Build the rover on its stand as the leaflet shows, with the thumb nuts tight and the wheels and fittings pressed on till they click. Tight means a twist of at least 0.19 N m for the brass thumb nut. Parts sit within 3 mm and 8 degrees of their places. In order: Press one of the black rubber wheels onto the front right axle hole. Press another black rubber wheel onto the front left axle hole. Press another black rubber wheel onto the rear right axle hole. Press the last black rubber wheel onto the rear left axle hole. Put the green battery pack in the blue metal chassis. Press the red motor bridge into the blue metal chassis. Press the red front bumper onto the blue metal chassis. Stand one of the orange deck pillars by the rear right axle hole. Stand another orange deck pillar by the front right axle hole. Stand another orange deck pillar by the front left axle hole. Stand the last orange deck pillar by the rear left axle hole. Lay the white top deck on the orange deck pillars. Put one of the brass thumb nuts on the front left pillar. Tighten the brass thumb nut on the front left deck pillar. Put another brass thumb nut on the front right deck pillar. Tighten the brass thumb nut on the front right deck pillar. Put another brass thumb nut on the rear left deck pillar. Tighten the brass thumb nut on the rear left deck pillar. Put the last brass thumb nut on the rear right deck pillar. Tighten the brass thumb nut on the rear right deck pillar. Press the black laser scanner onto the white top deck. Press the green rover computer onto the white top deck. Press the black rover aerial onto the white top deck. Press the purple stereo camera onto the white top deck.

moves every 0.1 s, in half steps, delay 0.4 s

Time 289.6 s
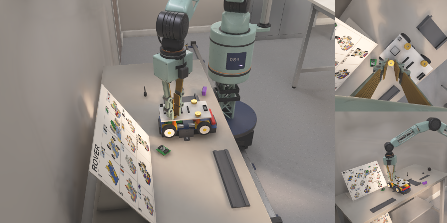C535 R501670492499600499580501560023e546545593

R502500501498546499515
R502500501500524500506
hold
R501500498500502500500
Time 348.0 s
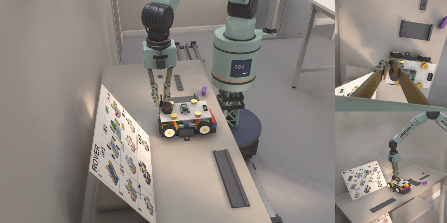C535 R489669512499600500600501510020e541519594

R528422529501482498500
R548450554501464498512
R562492574503454499500
R570522583503450499507
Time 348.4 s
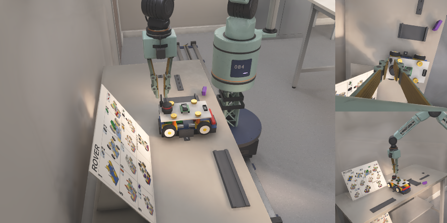C535 R489660512499600500600501510020e543514598

R572540582503450499500
R573544580503450499508
R571544579503452499500
R569546580503452497507
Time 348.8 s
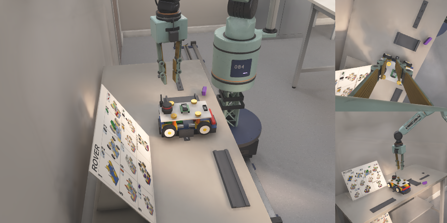C535 R500650524498600499593502536037e551503608

R568546580503452497500
R567548580503452497507
R567548580503452497500
R565552577503452497506
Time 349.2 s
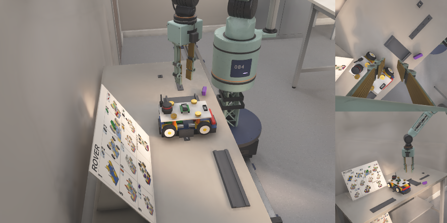C535 R515659542498600498574503567052e558495617

R561558571503456499500
R551562564503462499500
R532560541503476497500
R514552520503490497500
